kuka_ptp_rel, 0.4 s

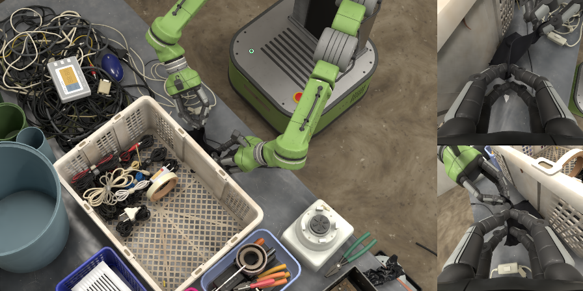R joints -17 14 47 36 73 -82 66, 623 153 88, 20 80 -56, 88 -40 -26, 0, tips 18 -5 147, 18 5 148, -18 5 148, -18 -8 150. L joints 25 14 54 26 80 -111 32, 633 259 54, 32 -62 -71, -92 -37 -10, 0, tips 18 3 147, 18 -9 149, -18 -5 148, -18 5 148. Torso joints 507. Camera 1145 805 1795, -28 -30 -91, -75 66 1

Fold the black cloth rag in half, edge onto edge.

; hold
